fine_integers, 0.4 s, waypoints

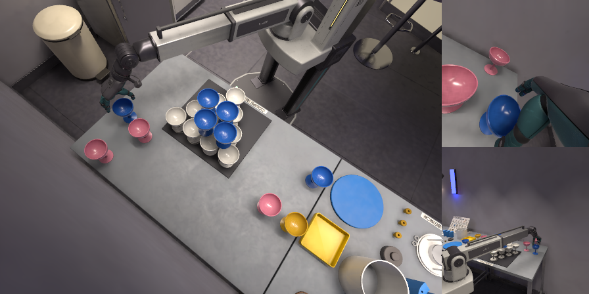R 923 -11 125, 0 0 -100, 100 3 0, 93, tips 15 -10 122, 23 104 119, 6 105 123, -8 32 78, -18 32 70. Base. Camera 859 621 981, -22 -27 -94, -85 52 5
92304,-1085,12501,21890,22524,42,9310,1546,-958,12193,2348,10366,11868,623,10518,12284,-831,3175,7776,-1847,3191,7049,0,0,0

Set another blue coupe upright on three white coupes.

92135,-1002,12478,21888,22517,43,9310,1536,-957,12190,2346,10355,11884,590,10486,12273,-826,3108,7655,-1816,3198,7047,3,0,0
